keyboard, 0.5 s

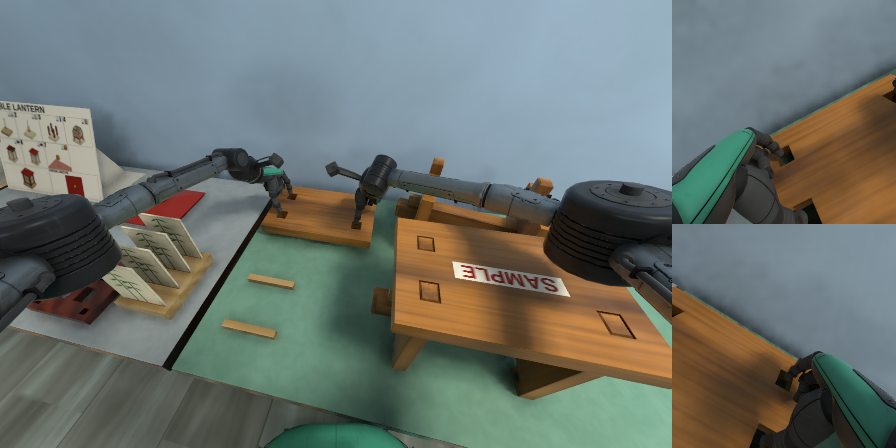R 68 464 531, -15 99 2, 21 1 98, 51, tips 15 2 125, 15 92 126, 6 43 74, -10 40 66, -21 39 59. L -158 461 577, 23 97 -6, -21 -1 -98, 51, tips 15 -2 124, 15 -92 126, 6 -44 74, -10 -41 66, -22 -39 59. Base. Head 0 39. Camera 1330, 0 70 71, 100 0 0

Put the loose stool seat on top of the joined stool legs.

R> d1 f18 s2 e1 l1 L> d1 f22 w1 x1
